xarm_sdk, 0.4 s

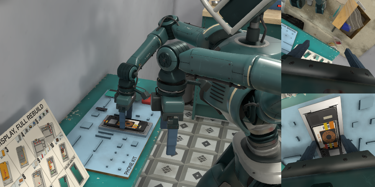R 378 -294 821, 0 0 -100, 35 94 0, 75. L 306 282 1098, 0 0 -100, 0 100 0, 110. Base. Camera 456 1147 1625, -8 -90 -43, -100 7 4
right.set_servo_cartesian([377.9, -294.4, 821.5, 180.0, -0.1, 159.5])
right.set_gripper_position(582)
left.set_servo_cartesian([306.3, 282.2, 1098.2, -180.0, 0.0, -180.0])
left.set_gripper_position(850)
base.move(0.0, 0.0, 0.0)

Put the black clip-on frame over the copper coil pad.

right.set_servo_cartesian([377.9, -294.4, 822.4, 180.1, 0.2, 159.5])
right.set_gripper_position(698)
left.set_servo_cartesian([306.5, 282.0, 1098.3, -180.0, 0.0, -180.0])
base.move(-0.1, 0.0, 0.0)
